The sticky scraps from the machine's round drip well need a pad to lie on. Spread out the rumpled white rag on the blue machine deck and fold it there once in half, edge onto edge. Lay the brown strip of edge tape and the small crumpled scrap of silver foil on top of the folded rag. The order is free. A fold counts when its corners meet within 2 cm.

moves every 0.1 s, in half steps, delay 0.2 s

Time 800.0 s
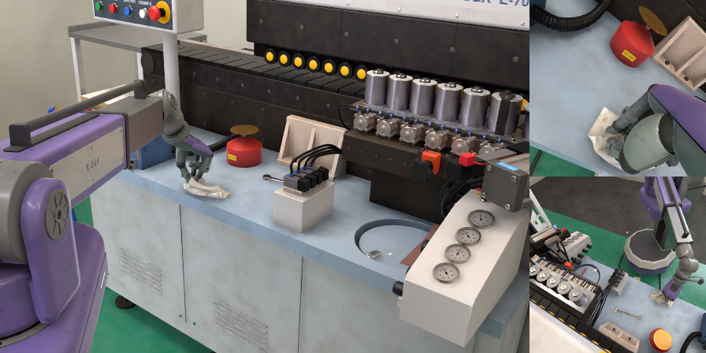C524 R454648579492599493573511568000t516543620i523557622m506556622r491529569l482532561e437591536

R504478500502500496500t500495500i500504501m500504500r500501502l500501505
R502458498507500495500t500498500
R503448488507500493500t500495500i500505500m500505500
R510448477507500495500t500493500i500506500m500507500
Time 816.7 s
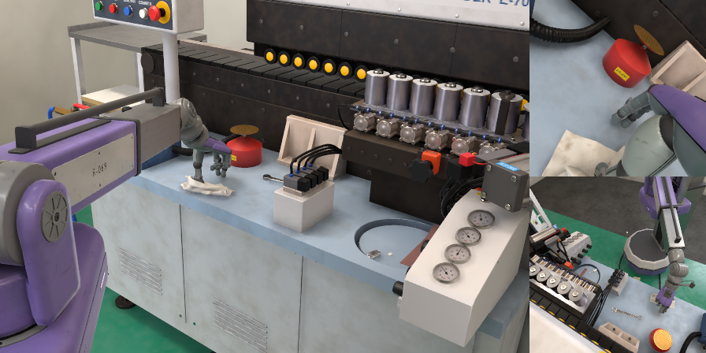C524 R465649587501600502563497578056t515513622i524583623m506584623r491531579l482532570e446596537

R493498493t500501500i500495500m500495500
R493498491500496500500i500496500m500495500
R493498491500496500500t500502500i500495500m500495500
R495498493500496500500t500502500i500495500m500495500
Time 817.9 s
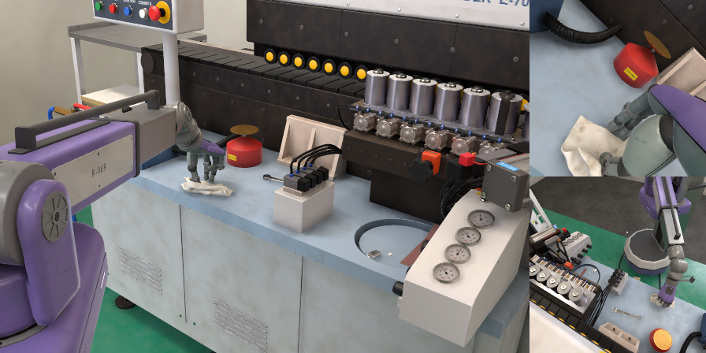C524 R461649583502600503554497584025t515526622i524566623m506565623r491531579l482532570e445596532

R493500491500488500500t500505500i500497500
R495502491491492505500t500504499i500498500
R495502491483496510500t501512496i499493499m500494498r500499496l501499498
R497500494485500509500t500501500i500499500m500499500r500500499l500500501
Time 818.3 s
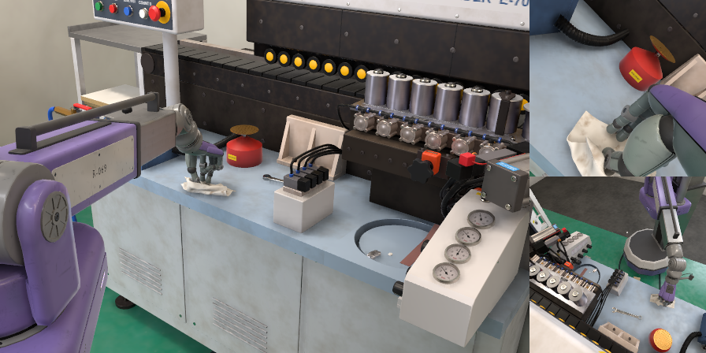C524 R460650582502600503548496588015t515531622i524561623m506561623r491531579l482532570e445596530

R498498496491500505500t499500501i500501500m500501500
R500498498t499496502
hold
Ri500501500
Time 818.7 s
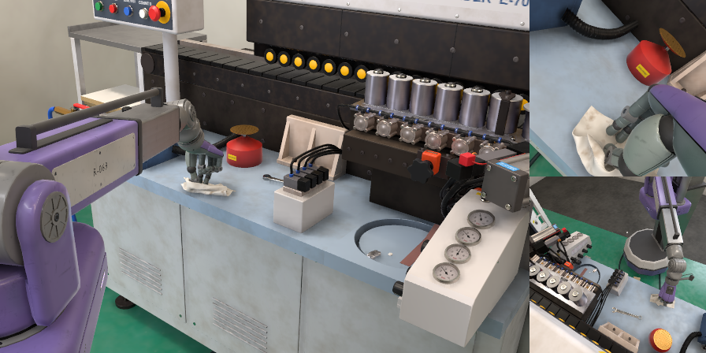C524 R459650581497600495547506588010t515535622i524560622m506560623r491532578l482532570e446594532

R500502498498500502500
R502506500494500503500
R502510500492500503500
R502508500
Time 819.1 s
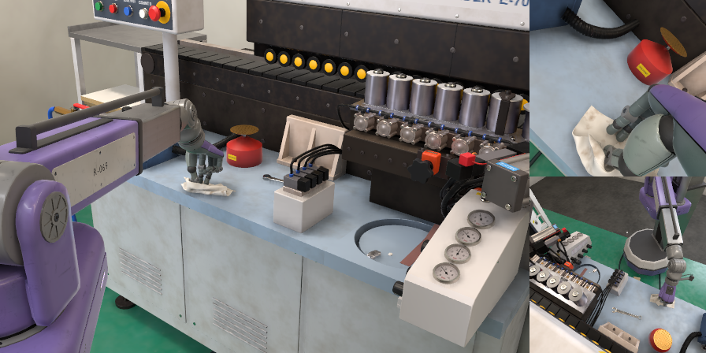C524 R459650581497600494547507588012t515534622i524561623m506561623r491532578l482532570e447594533

R500508496498500502500
R500506496m500502501
hold
Ri500501500m501503502
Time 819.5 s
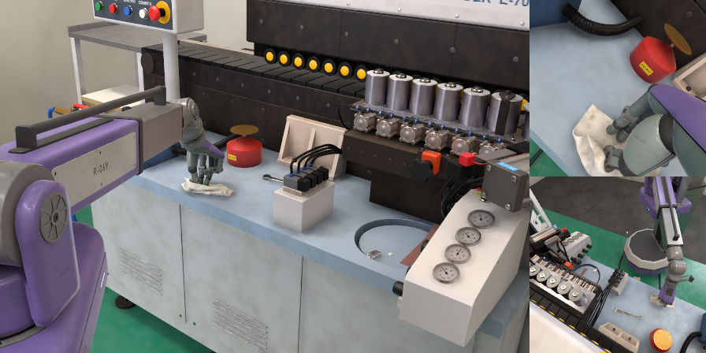C524 R459651581495599491547510588011t515534622i523560622m506559622r491532578l482532570e448594535

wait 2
R500504498t500497500i501504501m500507502
R500502500500500500500i501505501m500508502
R502502500502500498500i501506501m500509502
R504504502t500497500i500508500m500511502
R504504502502500498500t500498500i500505500m500509502
R504504504502500498500t500495500i500508500m500512502
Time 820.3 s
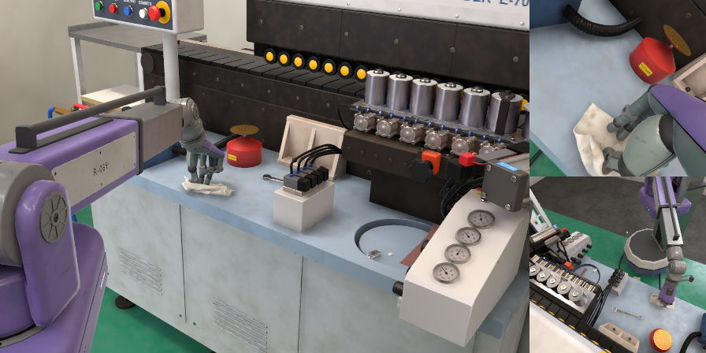C524 R459651581496600492547509588017t515531622i524564623m506563622r491532578l482532570e448594535

R504504504t500498500i500505500m500509502
R504504504502500500500t500495500i500507500m500512502
R504504502502500500500t500498500i500504500m500510501
R504504502502500500500t500495500i500506500m501513501
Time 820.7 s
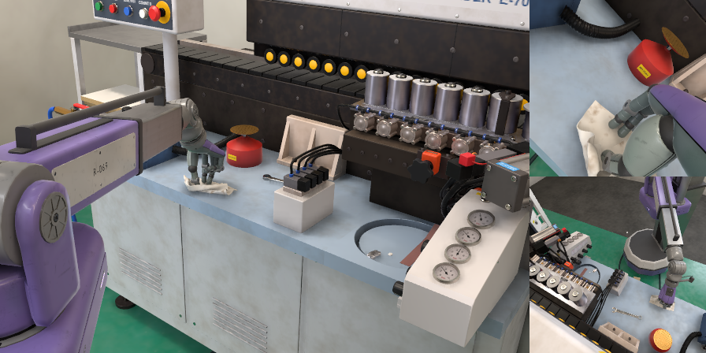C524 R460651582497600493547508588026t515528622i524570623m506568623r491532578l482532570e448594535

R504504504502500500500t500497500i500501500m501510501
R504502504502500500500t500494500i500503500m501512501
R504504504t500496500i500501500
R506504505t500494500i500503500m500512500
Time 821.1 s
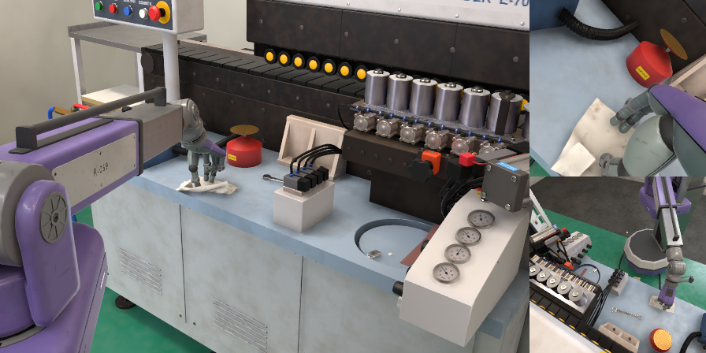C524 R460651584498600495547506588037t515523622i524575623m506575623r491532578l482532570e448595535

R506504505500500500500t501497500i500501500m500508501
R504502504t501494500i500504500m500510500
R504502502502500500500t500497500i500503500m500507501
R504502502t500494500i500506500m500509500
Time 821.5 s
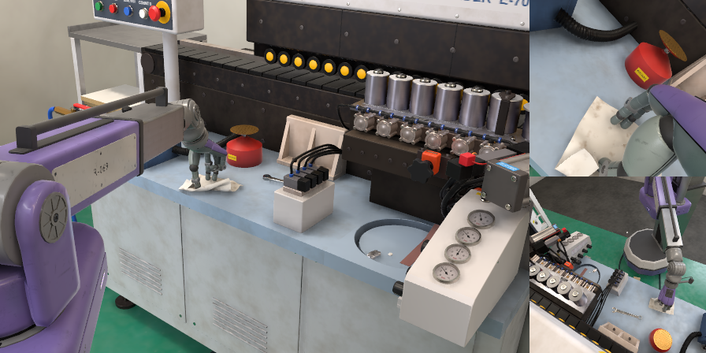C524 R461651585498600496547505588047t515518622i524577623m507582622r491532578l482532570e448595536

R506504503t500497500i500503500m500505501
R504504504500500500500t500494500i500505500m499507500
R504502504m499504500
R504504504t500493500i500506500m500508500
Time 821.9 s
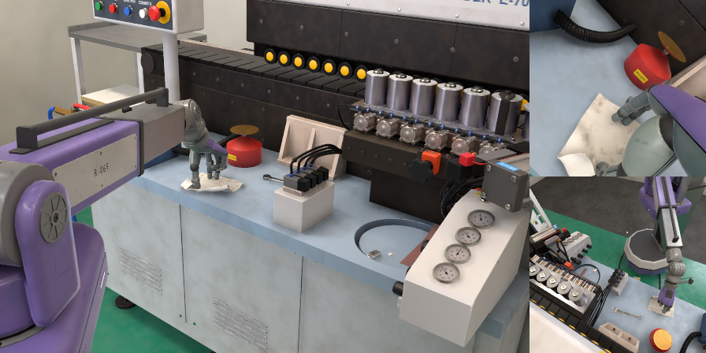C524 R462651586498600497547504588057t515513622i524583623m507588623r491532578l482532570e449595536

R506504505500500500500t500497500i500503500m500504501
R506502505t500495500i500505500m500506501
R504504504t500497500m500504501
R504504504t500494500i500506499m500507500
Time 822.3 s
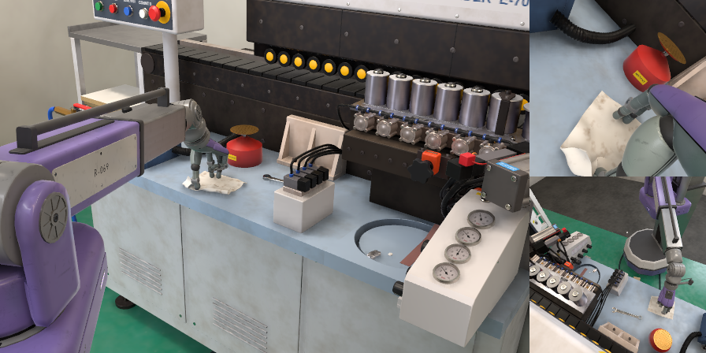C524 R462651587499600497547503588068t515507622i524588623m506592622r491532578l482532570e449596537

R504504504500500500500t500497500i500502500m500504500
R506504505t500495500i500504499m501507500
R504502504t500497500m501504500
R504502504t500494500i500505499m501507500
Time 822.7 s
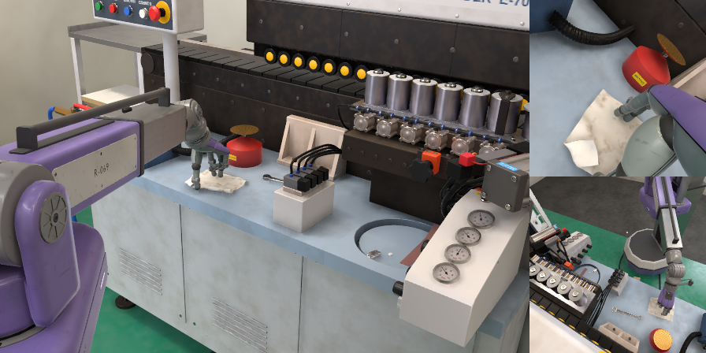C524 R463651588499600498547502588077t515502622i524593622m506597623r491532578l482532570e449596538

R504504504t500497500i500502500m500503500
R504504504t500495500i500505499m500505500
R504502502t500495500i500505499m500506500
hold
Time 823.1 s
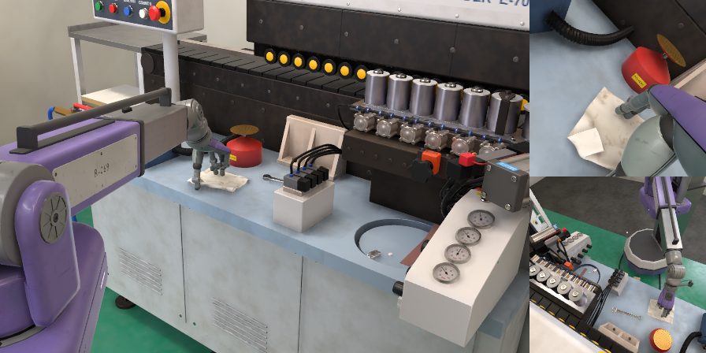C524 R463651589500600498547502588087t515497622i524597621m507602623r491532578l482532570e450596539

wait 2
Ri500501500m499500500
Rm499499500
Rm499498500
R500500498t500501499i500498500m500497500
R500484498t500501500i500499500m500498501
R502466496t500508501i500496501m500494501r500499498l501500499
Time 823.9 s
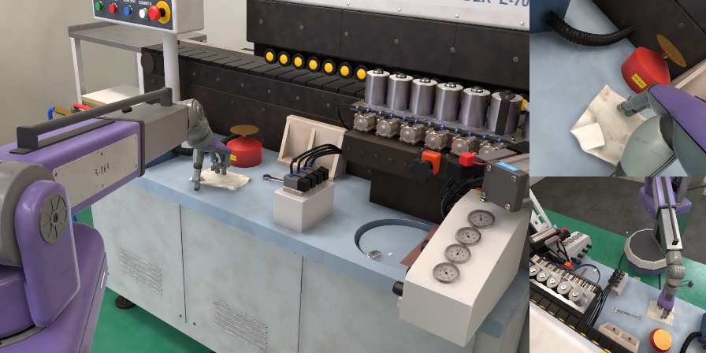C524 R464651590499600498547502588093t515492622i524602620m506607622r491532578l482532570e450596540

R507454491t500502500i500502499m500497500r500500499l500500501
R512454481t500504500i500499501m500495500
R517458472t500502499i500497501m500495500
R520462466t500505499i500492502m500494500
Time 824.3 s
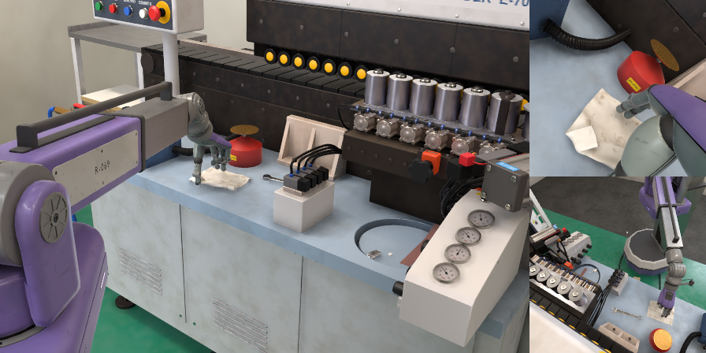C524 R464648589499600498547503588090t515496623i524599620m506603623r491531578l482532570e450592539

R522462462t500504500i500492502m500492500
R524462460498500502500t500505500i500493502
R524464460i500492501m500493500
R522468466t500503500i500493501m500495500
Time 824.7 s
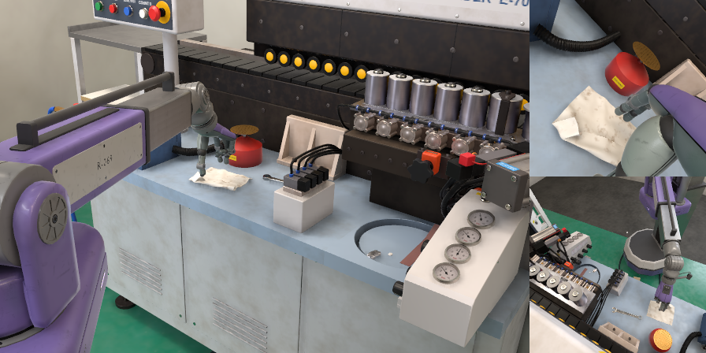C524 R468639583499600498547503588078t515501622i524594622m506596623r491532578l482532570e453585533

R514478477t500503500m500495500
Rt500503500m500495500
Rt500503500
Rt500503500m500498500
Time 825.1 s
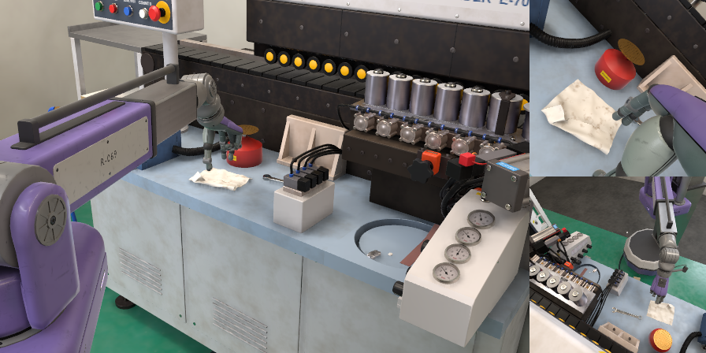C524 R472633576498600497547504588067t515505622i524585623m506588623r491532578l482532570e457580527

Rt500506500i500498500m500497500r500499499l501500500
R500502504t500501500i500501500m500499500
R499506514500498500500t500502500i500498500m500498500
R496508524500496500500t500503500m500496500l500501501
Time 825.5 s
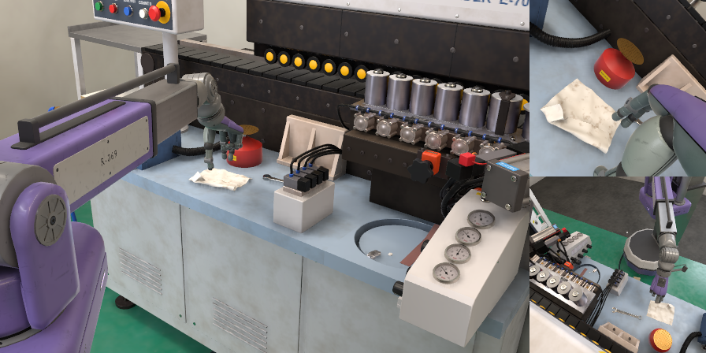C524 R472633576498600497547504588060t515510622i524585623m506585623r491532578l482532570e457580527

R495508528502496500500
R497508526502496500500t500504500i500498500m500495500
R497508526t500503500
R497508526500496500500i500495500m500495500
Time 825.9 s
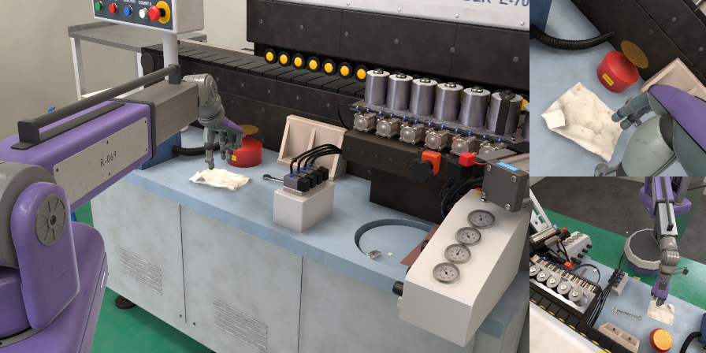C524 R471635580498600497545504589054t515513622i524583623m506581623r491531578l482532570e457581531

R495508526t500502500i500493500
R497510526502496500500t500505500i500492500m500495500
R495510526502496500500t500502500i500494500m500496500
R497510526502496498500t500505500i500494500m500495500
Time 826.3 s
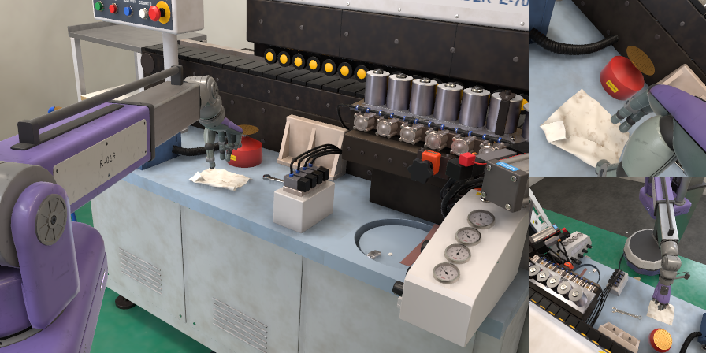C524 R471637586498600497543504590046t515516622i524578623m506576623r491531578l481532570e457583536

R497508526502496498500t500507500
R498510524t500507500i500496500m500497500
R496514520500496500500t500511497i499490498m500493498r500500498l501500499
R496518516t499500500i500496500m500499500r500501500l501500500
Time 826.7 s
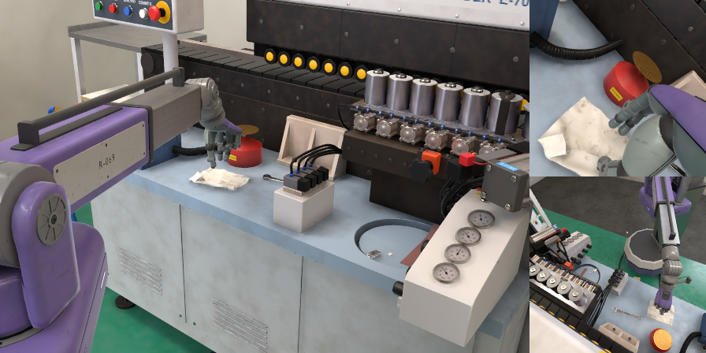C524 R470639591499600497541503591036t515520622i524571623m506571623r491531578l481532570e457585541

R499520510t500501500i500498500m500497500r500501500
R500520504t500501501i500501500m500498501r500500501
R500518500
R500520498t500504500i500498500m500497500r500499500
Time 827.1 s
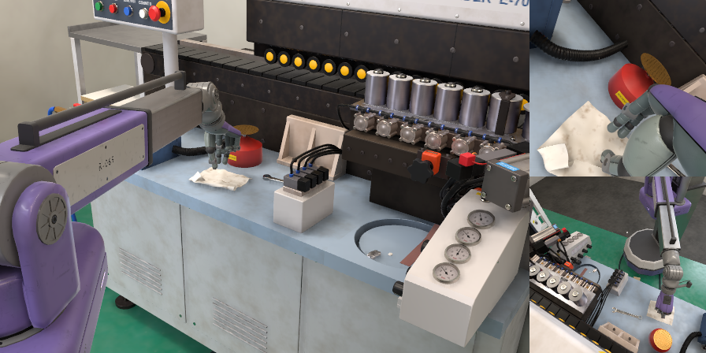C524 R470643595499600497539503592024t515526621i524565623m506567623r491532578l482532570e457589544

R500520498t500503499i500498500m500498499r500500499
R500522498t501513496i499493499m500493498r500499496l501500498
R500520500t500501500i500498500m500499500r500500499l500500501
R500516500t500503500i500498500m500499500l500500501
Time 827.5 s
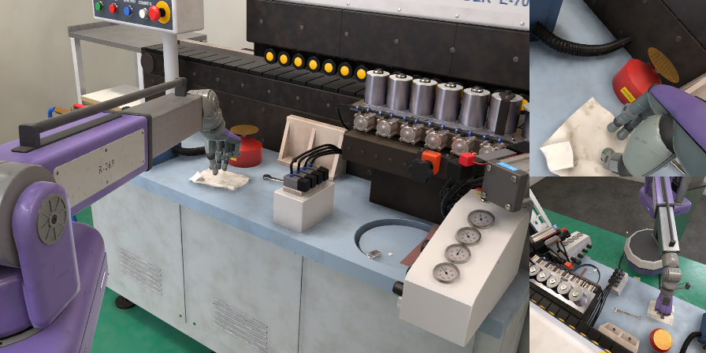C524 R470646595499600497539503592019t515530622i523564623m506564623r491531579l482532570e457592545

Rt501511496i499493498m500494498r500499497l501500499
Rt500498501i500501500m500501500r500500501l501501501
Rt499496502m500502501r500500501
Rm500505502
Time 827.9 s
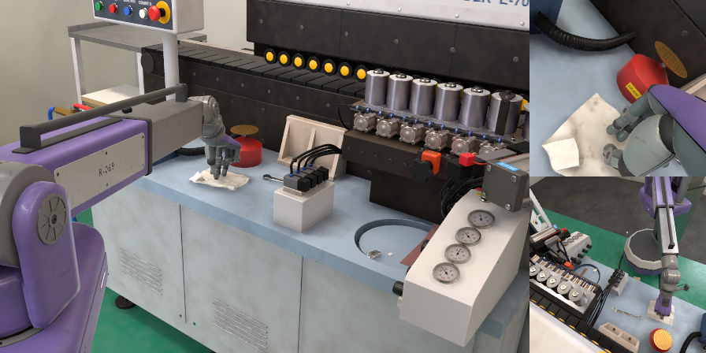C524 R470650595499600498539503592007t516537620i523559622m506560622r491531578l482532570e457595545

R500498498l500500501
R500502498r500500499
R500508498500500502500
R500508498
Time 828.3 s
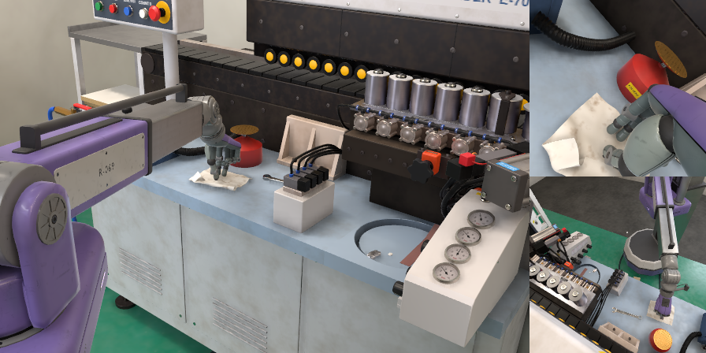C524 R470650595499600498539503592013t515534622i523562622m506562623r491531579l482532570e457595545

R500508498
hold
R500506496t500498500i500503501m500504501
R499504494t500497500m501505501
R499504492
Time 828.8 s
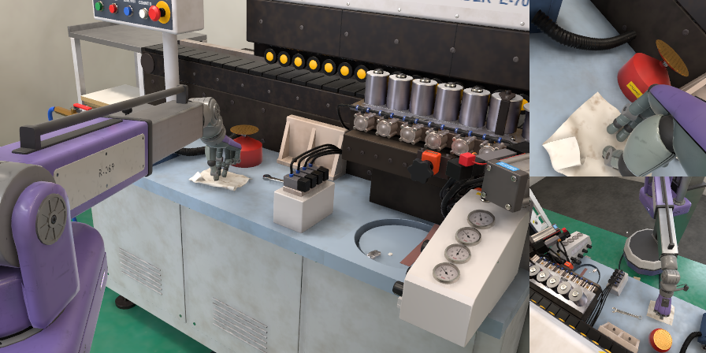C524 R470651595499600498539503592013t515533622i523562622m506561622r491531578l482532570e458596545

R499504492500500500500t500493500i501504500m501508501
R497504492t500496501i501502500m500506502
R497504492t501492500i501506499m500509501
R497504492500500500500t501496500i500503499m500506502
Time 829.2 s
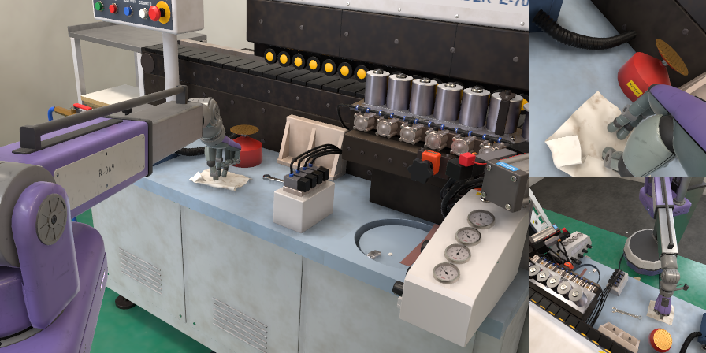C524 R469651594499600498539502592019t515530622i523565623m507564622r491531578l482532570e457596544

R497504492t501493500i500507499m500509501
R497504492i500504500m500508502
R497504492500500500500t500496500i500505500m500511501
R497504492i500502501m500511501
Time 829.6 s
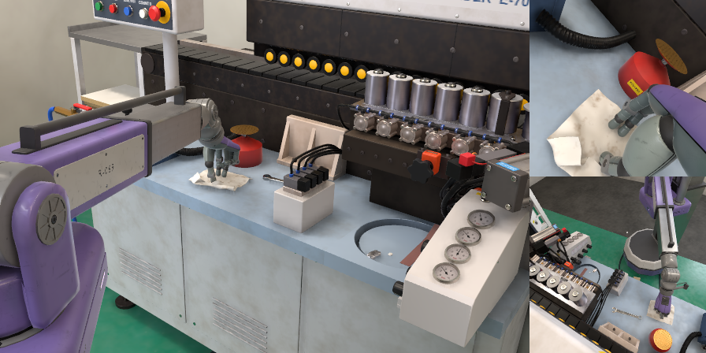C524 R469651593499600498539502592030t516524622i524570622m507569622r491531578l482532570e457596542

R497504492t499496500i500505501m500514501
R499504492500500500500t499497500i500502500m500511501
R499504494t499494501i500505500m500512501
R499504494t500497501i499502500m499507501
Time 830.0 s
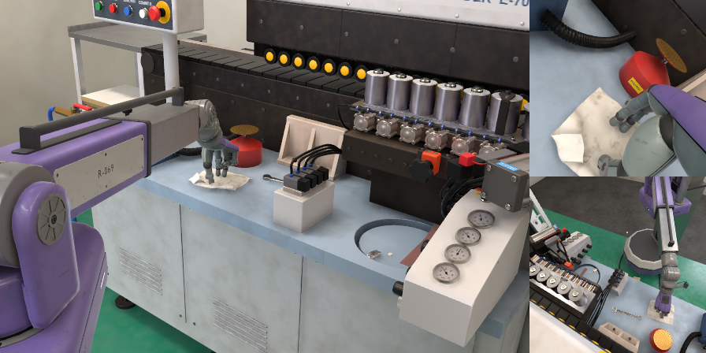C524 R468651592500600499539501592040t516521622i524575623m506577622r491531578l482532570e456596541

R499504492500500502500t500492500i500504500m499510500
R499504492i500501500m500507501
R499504492t500488500i500504500m500510500
R497502492500500500500t500488500i500504500m500509500
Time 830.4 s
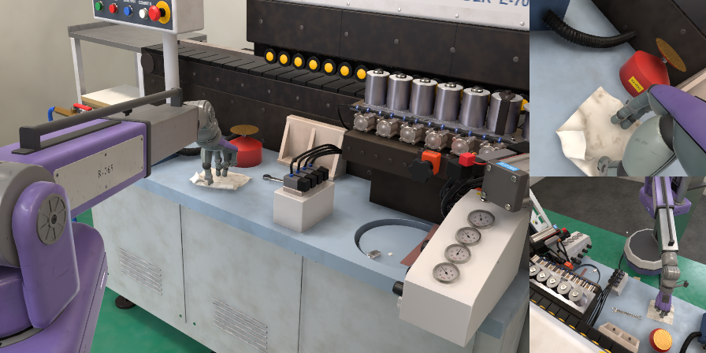C524 R468651591500600499539501592046t515520622i524579623m506583623r491531578l482532570e455596540

R497504492t500486500i500507500m500512500
R497504492t500487500
R499504492t500486499i500507499m500510499
R499504492t501485499i500508499m500510500
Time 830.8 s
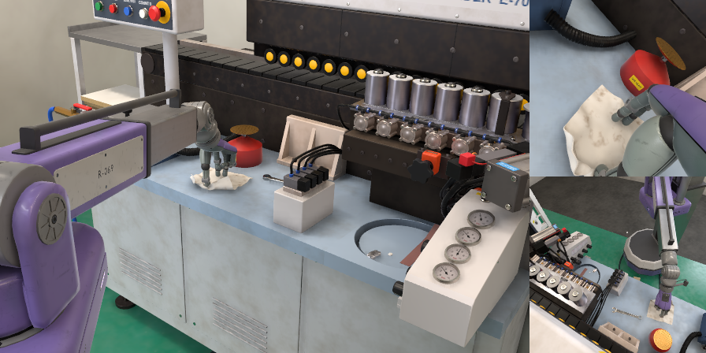C524 R467651590500600500539500592060t515511621i524583623m506589622r491531578l482532570e455596538

R499504492t501486499i500509499
R497502492t501487499i500509498m500507500
R497504492i500504499
R497504492t500497500i500499500m500504500
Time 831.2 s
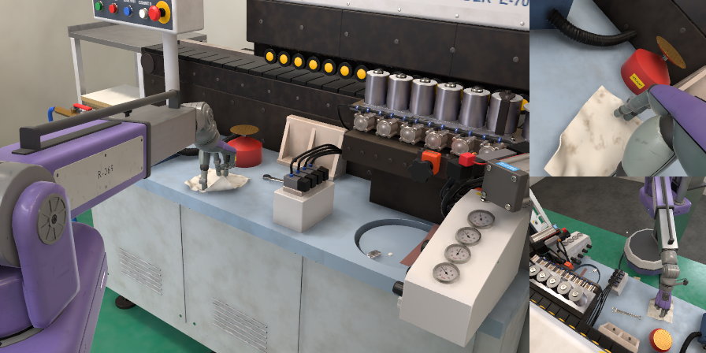C524 R467651589500600500539500592086t515496621i524593622m506600622r491531578l482532570e454597537

R499502492t500506502i500501500m500497501
R499502492t500509502i500499500m500495501
R499504494500500500500t500520502i500494501m500487501r500499496l501500498
Rt500530500i499487502m500482500l502499496
